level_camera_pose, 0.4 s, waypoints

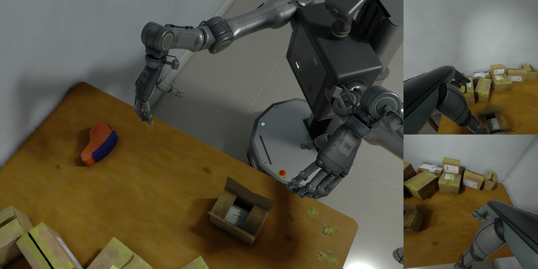R -151 1033 678, 36 93 -8, -79 26 -56, 114, tips 18 -13 147, 25 124 148, 5 125 149, -15 125 145, -33 123 122. L 233 897 400, -50 86 7, 35 13 93, 114, tips 18 13 147, 25 -124 148, 5 -125 149, -15 -125 145, -33 -123 122. Camera 2127, -2 87 48, 100 3 0
R462758420536593492421526444114t500500500i500500500m500500500r500500500l500500500 L558724350450586507535513593114t500500500i500500500m500500500r500500500l500500500

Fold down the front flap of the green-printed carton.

R475792406572566480446535424114 L541753349467594502563520575114
